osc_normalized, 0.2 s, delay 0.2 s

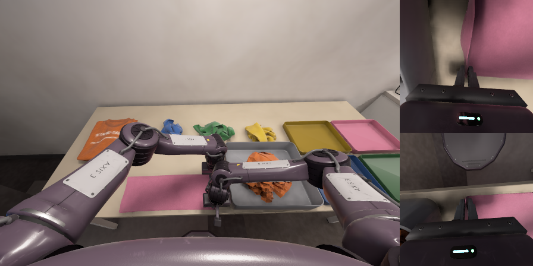R 299 -79 15, 0 0 -100, -3 100 0, 7. L 442 -76 15, 0 0 -100, 0 100 0, 7. Base. Head 0 50. Camera 130 -18 754, 64 1 -77, 0 -100 -1

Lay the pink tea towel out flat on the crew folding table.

[0.009, 0.040, 0.141, 0.003, -0.036, 0.000, 0.88, 0.006, 0.039, 0.134, 0.001, 0.031, 0.026, 0.87, 0.000, 0.000, 0.000, 0.000, 0.000]
